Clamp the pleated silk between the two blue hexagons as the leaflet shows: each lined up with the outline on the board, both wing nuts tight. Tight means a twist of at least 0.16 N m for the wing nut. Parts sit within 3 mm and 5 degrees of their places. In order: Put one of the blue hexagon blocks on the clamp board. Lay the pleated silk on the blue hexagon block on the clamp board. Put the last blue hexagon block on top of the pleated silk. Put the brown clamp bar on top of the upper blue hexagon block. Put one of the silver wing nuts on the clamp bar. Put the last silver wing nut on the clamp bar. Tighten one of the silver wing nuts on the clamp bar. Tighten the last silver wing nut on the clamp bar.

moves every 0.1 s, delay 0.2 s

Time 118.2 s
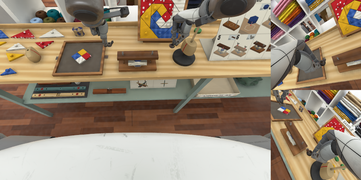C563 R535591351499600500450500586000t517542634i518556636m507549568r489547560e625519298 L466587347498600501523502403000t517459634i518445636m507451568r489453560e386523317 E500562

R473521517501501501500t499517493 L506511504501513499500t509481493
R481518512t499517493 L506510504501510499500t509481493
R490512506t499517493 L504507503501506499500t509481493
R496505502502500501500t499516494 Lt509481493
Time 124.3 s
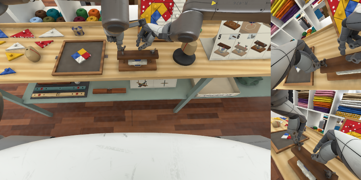C563 R500605358449586499459477588000t517540634i517560635m507547580r489543571e616545312 L476601356500600499537499407000t517459634i518445636m507451568r489453560e401533327 E500562

R498512498t501514495i502486495m500500496r500500497 Lt509481493
R500507499t500498501i500502501m500500501r500500501 Lt509481493
Rt499500501i500499500m500500501r500500501 Lt509481493
Rt500504499i502492497m500500499r500501499 Lt509481493
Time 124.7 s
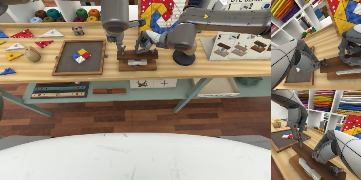C562 R499610359447585500459475588000t518546632i518557634m507547577r489543569e616551313 L476601356500600499537499407000t517459634i518445636m507451568r489453560e401534327 E500562

Rt499493502i500501500m500500501r500500501 Lt509481493
Rt498492503 Lt509481493
Rt498491503 Lt509481493
Rt498490503 Lt509481493
Rt498489503 L499499500t509481493
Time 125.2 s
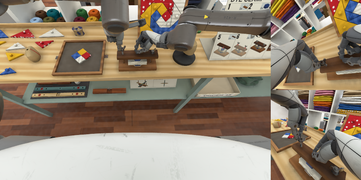C562 R499610359447585500459475588000t518546632i518560635m507547580r489543571e616551313 L476602357500600499537499407000t517459634i518445636m507451568r489453560e401534327 E500562

Rt498488503 Lt509481493
Rt498487503 Lt509481493
Rt498486504 Lt509481493
Rt497485504 Lt509481493
R500506499t497484504 L500501499501499499500t509481493
L500503498505499496500t509481493
R500507499t497483503 L499505497507499495500t509481493
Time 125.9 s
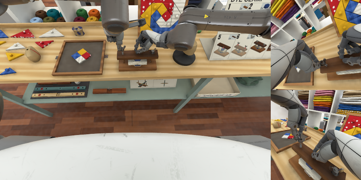C562 R499610359447585500459475588000t518545633i518561635m507547580r489543571e616551313 L476602357500600499537499407000t517459634i518445636m507451568r489453560e401534327 E500562

R500508499t497482503 L499504497t509481493
Rt497481503 L499503499t509481493
L500503500t509481493
Rt497480504 L500503500t509481493
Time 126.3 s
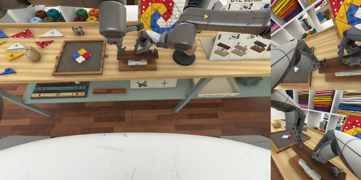C562 R499610359447585500459475588000t518544633i518561635m507547580r489543571e616551313 L477603356505600506538504408000t517459634i518445636m507451568r489453560e399536327 E500562

Rt496480504 L500503499t509481493
Rt496479504 L500502499t509481493
L500502500t509481493
Rt496478504 L499502500t509481493
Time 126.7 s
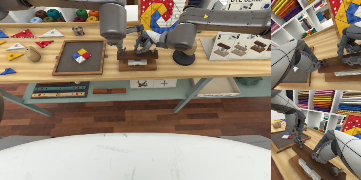C562 R499610359447585500459475588000t517543633i518561635m507547580r489543571e616551313 L477605356505600506538503408000t517459634i518445636m507451568r489453560e400536327 E500562

Lt509481493
Rt496477504 Lt509481493
Lt509481493
Rt496477504 Lt509481493
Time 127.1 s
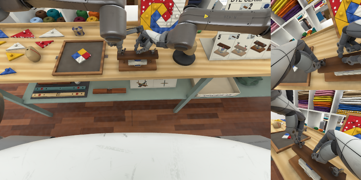C562 R499610359447585500459475588000t517542633i518561635m507547580r489543571e616551313 L476606356505600506538503408000t517459634i518445636m507451568r489453560e399537327 E500562

Rt496477504 Lt509481493
Lt509481493
Rt496477504 L500500500t509477491i504519492
L500501500t510467484i506530485m500500501
L500503499t510465482i507532483
L500504499t510465482
L500504500t510465482
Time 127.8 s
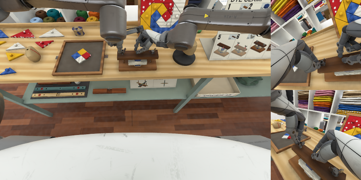C562 R499609359447585500459475588000t517542634i518561635m507547580r489543571e616551313 L477606356505600506538503408000t517458634i518445636m507451568r489453560e400537327 E500562

Rt496476503 L500503500t510465482i507533482m500500499
Lt510465482
L500501500t510465482
L500501500t507473488i505525488
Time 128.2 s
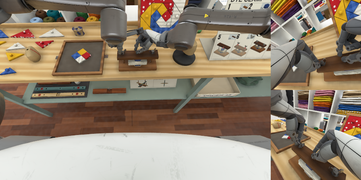C562 R499609359447585500459475588000t517542634i518561635m507547580r489543571e616551313 L477607356505600506538503408000t517458634i518445636m507451568r489453560e400538327 E500562

Lt503490497i502509497
Lt500500499i500499500
Lt500501500
Rt496476502 Li499499500
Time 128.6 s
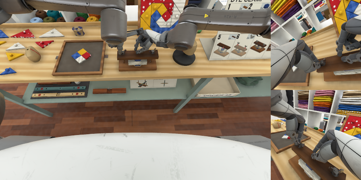C562 R499609359447585500459475588000t517542634i518561635m507547580r489543571e616551313 L477607356505600506538504408000t517460634i519444636m507451567r489453560e400538328 E500562

Lt500499500i499498500
Lt500501499i499495500
Lt499505499i498488499m500501504r500501503
Rt496477504 Lt499509499i498482498m500502507r500501506
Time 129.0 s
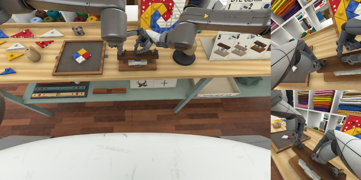C562 R499609359447585500459475588000t517541633i518561635m507547580r489543571e616551313 L477608356505600506538503408000t517462635i518445636m507451567r489453560e400538327 E500562

Lt498511500i498479499m500503506r500501506
Rt496478504 Lt498510500i499488500m500500506r500501506
Lt498510501i500493501m500500505r500502504
Lt499506500m500499504r500502504
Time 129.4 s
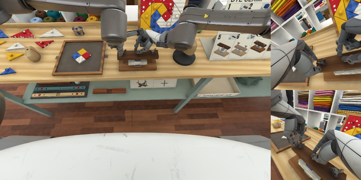C562 R499609359447585500459475588000t517541633i518561635m507547580r489543571e616551313 L477608356505600506538503408016t515471634i516425635m507454574r489454566e400538327 E500562

Rt496478504 Lt500502500i500499500
L500499500500501500500t500499500m500500502
Rt496479504 L505498501500507500500
L510498503500512501500m500500501
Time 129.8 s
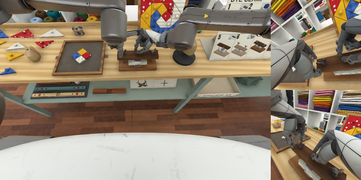C562 R499609359447585500459475588000t517541633i518561635m507547580r489543571e616551313 L477608356505600506538503408025t514478634i516421635m507453579r489457571e400538327 E500562

Rt496479504 L515498500499515501500
L517499496499516501500
L516499489499516501500
L512500484499516501500
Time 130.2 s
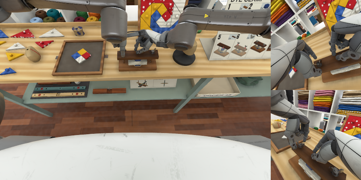C562 R499609359447585500459475588000t517542634i518561635m507547580r489543571e616551313 L481607357504600504522503402024t514477634i516421635m507453580r489457571e400537327 E500562

L504500480499516501500
L497500479499516501500
L488500481499516500500
L481500486499516500500i501505500
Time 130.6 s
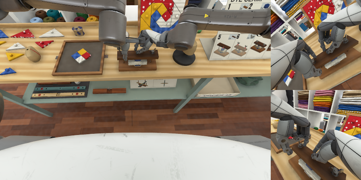C562 R499609359447585500459475588000t517542634i518561635m507547580r489543571e616551313 L485607350502600502499502400025t514477634i516418635m507453580r489457571e400536327 E500562

L476500494499515501500i501506500
L475500503499515501500i500506500
L478500512499515501500e471492480
L484499520499514501500
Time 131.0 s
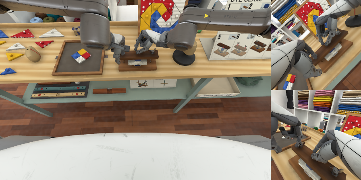C562 R499609359447585500459475588000t517542634i518561635m507547580r489543571e616551313 L477607346501600501474501404023t514477634i517423636m507453580r489457571e385533319 E500562

L494500523499509501500
L504501522i499497500
L514500515i498495500
Rt496478503 L519500508i498493500
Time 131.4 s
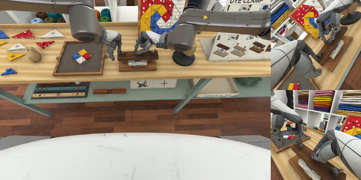C562 R499610360447585500459475588000t517542634i518561635m507547580r489543571e616551313 L474608354500600500460500408021t514477634i517427635m507453580r489457571e382533316 E500562

L520500498i499493500
L518500490i500495500
L511499482i500497500
L503499479
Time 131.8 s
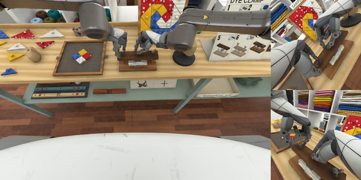C562 R499610359447585500459475588000t517541634i518561635m507547580r489543571e616551313 L481608355500600500461500408024t514477634i515420635m507453580r489457571e387534320 E500562

L493500480i501502500
L486500484i502505500
L481500492i502508500
L479500501i501509500
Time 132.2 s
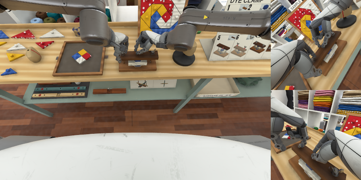C562 R499610359447585500459475588000t517542634i518561635m507547580r489543571e616551313 L480608347500600500461500408027t514477634i516414635m507453580r489457571e386533319 E500562

L481501511i500509500
L486501518
L496501521i498501500
L505501520i498497500
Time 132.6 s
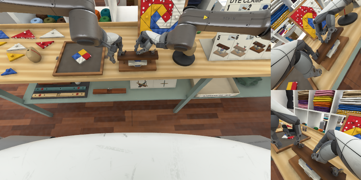C562 R499611359447585500459475588000t517542634i518561635m507547580r489543571e616552313 L474608349500600500460500408022t514477634i518426635m507453580r489457571e381533316 E500562

L514500515i498495500
L519500508i499493500
L520500498i499492501
L518500490
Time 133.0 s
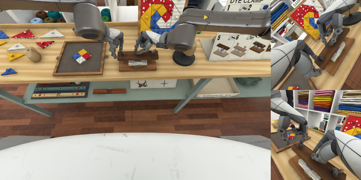C562 R499610359447585500459475588000t517541634i518561635m507547580r489543571e616551313 L478609356500600499461499408021t514477634i516426635m507453580r489457571e385534319 E500562

L512500482i500496501
L504500479i501499500
L494500480i501502500e495496496
L486500484i501504499
